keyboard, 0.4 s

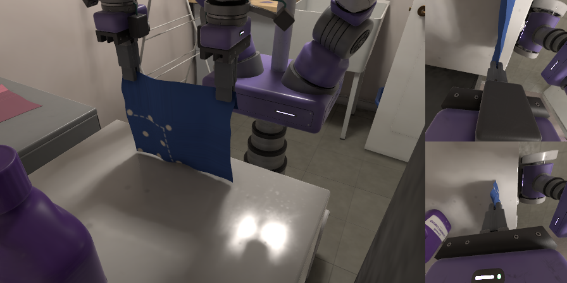R -165 246 598, 1 100 0, 44 0 90, 3. L 22 247 508, 0 100 0, 44 0 90, 2. Camera 457, 0 57 82, 100 0 0

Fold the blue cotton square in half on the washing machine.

R> a23 f58 s47 z3 L> a23 f57 s47 z3
